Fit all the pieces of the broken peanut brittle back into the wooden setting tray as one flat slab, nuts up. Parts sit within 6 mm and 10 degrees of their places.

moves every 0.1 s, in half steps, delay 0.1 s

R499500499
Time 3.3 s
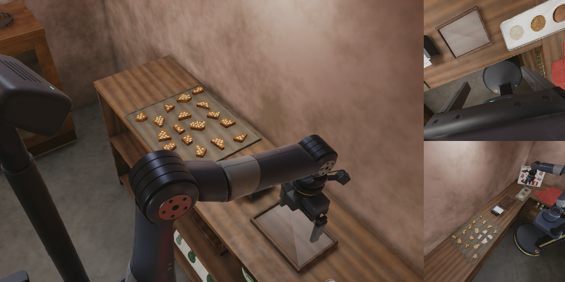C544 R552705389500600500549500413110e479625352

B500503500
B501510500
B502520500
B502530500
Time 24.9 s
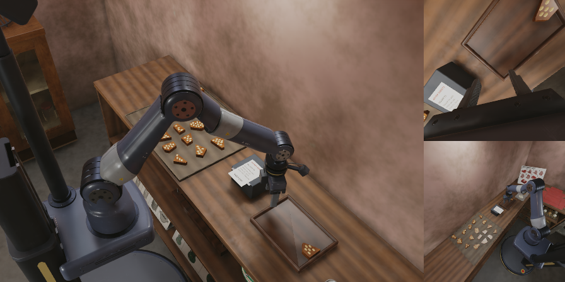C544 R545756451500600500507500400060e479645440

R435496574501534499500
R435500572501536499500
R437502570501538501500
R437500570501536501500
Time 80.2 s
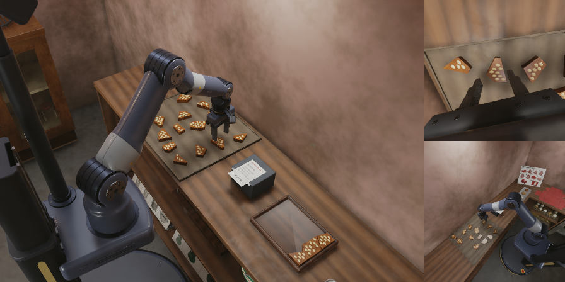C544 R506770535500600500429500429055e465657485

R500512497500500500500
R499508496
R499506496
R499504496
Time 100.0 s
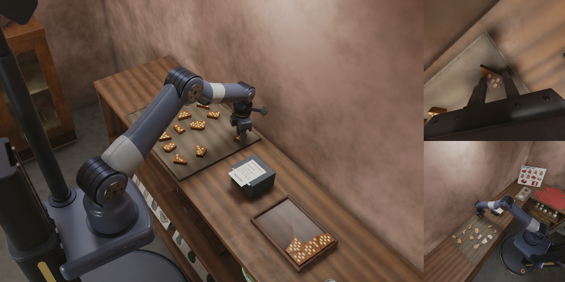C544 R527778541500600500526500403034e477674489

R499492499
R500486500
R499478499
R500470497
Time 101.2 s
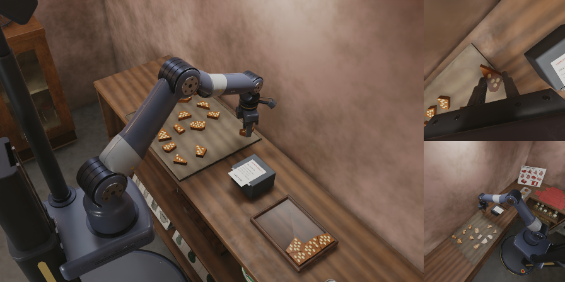C544 R532757527500600500519500402034e475660479

R533482406500510500500
R533488406500510500500
R532492404500510500500
R532494404500510500500
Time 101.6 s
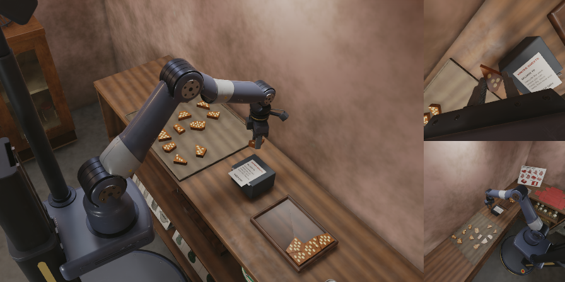C544 R540754506500600500512500401034e477655468

R532494407500512500500
R533492406499512499500
R533494408499512499500
R536498411500512500500
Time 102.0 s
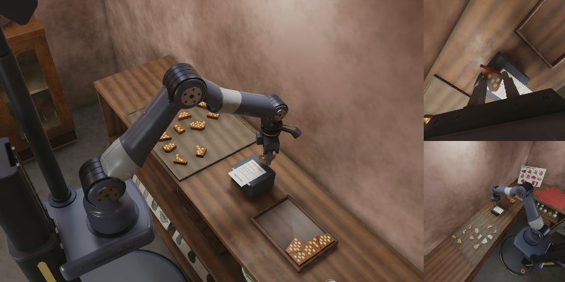C544 R547753486500600500503500400034e480652458

R539500409500512500500
R538502407500510500500
R538502404500510500500
R536504406499512499500
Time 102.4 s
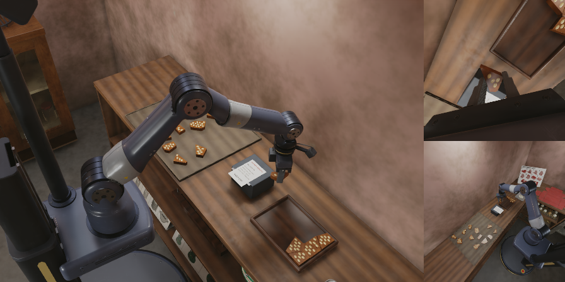C544 R556754465499600501495501400034e484652448

R533502406499512499500
R532502407500510500500
R535504407500510500500
R536510411499510499500
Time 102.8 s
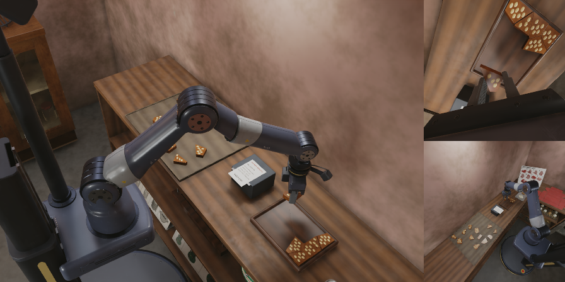C544 R564755445500600501486501401034e489656438

R533518417499508499500
R525522426500508500500
R519526440500506500500
R515530454499506499500
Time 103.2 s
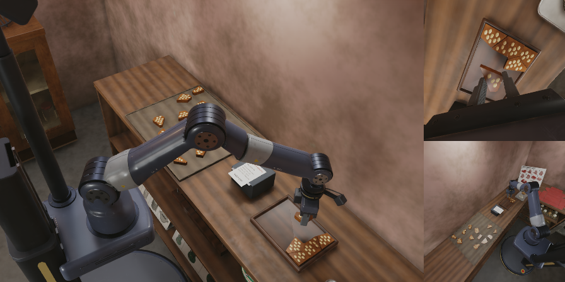C544 R571759427499600501480500402034e495662430

R509534474
R502536487499502499500
R499530496500502500500
R497524500
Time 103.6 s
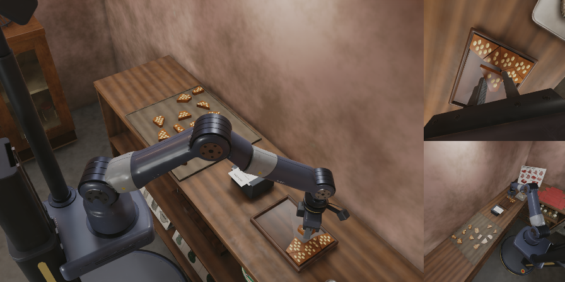C544 R573767422500600500477500403034e498667426

R497516503
R497512503
R499508501
R499508501
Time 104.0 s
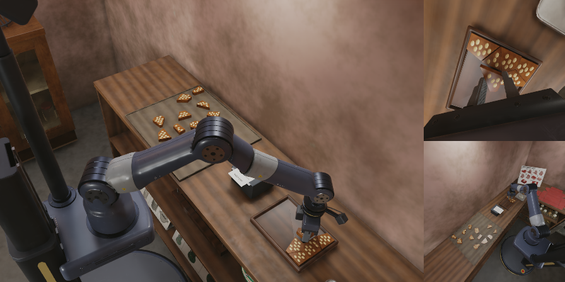C544 R572771422500600500477500403034e499670426

R497506500
hold
hold
hold
hold
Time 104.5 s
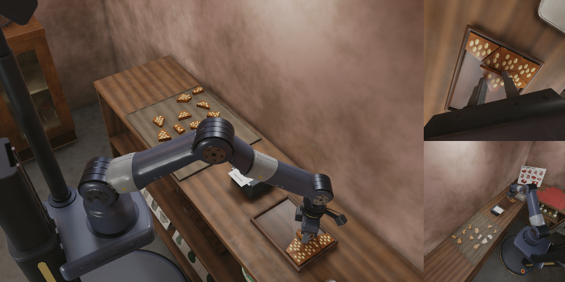C544 R572772422500600500477500403034e500670426

hold
R499498501
R497498503
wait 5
R497500500
R497502500
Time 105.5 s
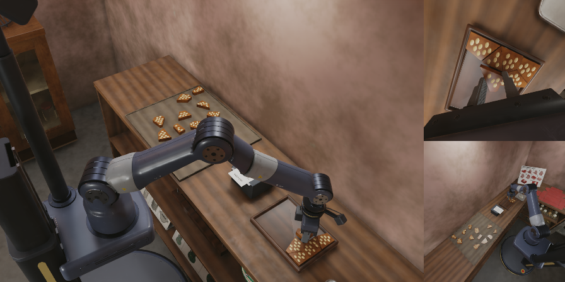C544 R572772423500600500477500403034e500670426

R497504500
R500506500
R500508500
R499508501
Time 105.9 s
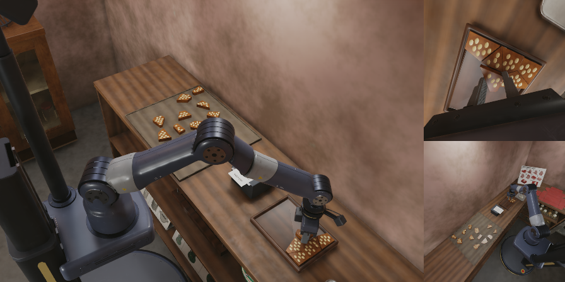C544 R572774423500600500477500403034e500671426

R497506500
R497504500
R497502497
hold
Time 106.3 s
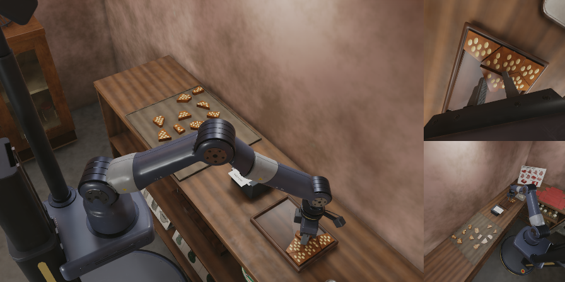C544 R572775423500600500477500403034e500672426

hold
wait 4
R497498500500500500514
R497498500500500500509
hold
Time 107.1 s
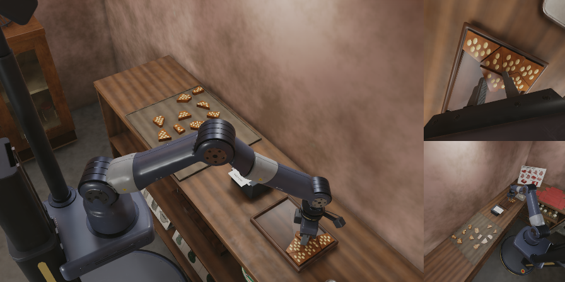C544 R572776423500600500477500403038e500672426

hold
hold
hold
R499494499
R499488499
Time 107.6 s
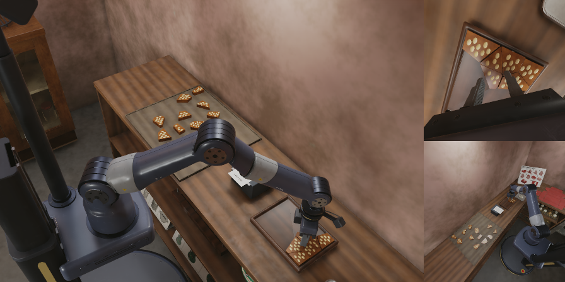C544 R572775423500600500477500403043e500672426

R500480500
R499472501
R496462504500496500500
R491456508500490500500
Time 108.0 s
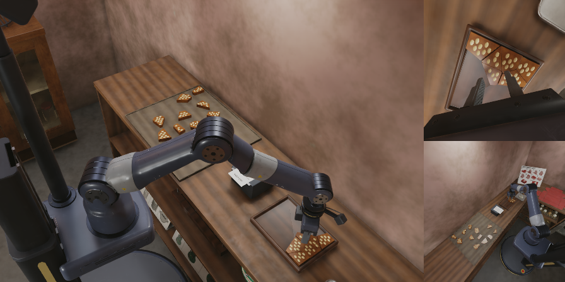C544 R572771423500600500477500403043e499670426

R482456516500482500500
R472460525500476500500
R464464532500472500500
R458468540500470500531
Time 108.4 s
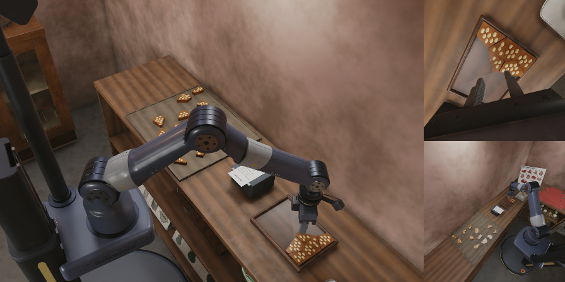C544 R568762427500600500492500400043e495663428

R455476546500468500500
R452480548500466500500
R448486550500464500500
R446492548500464500500
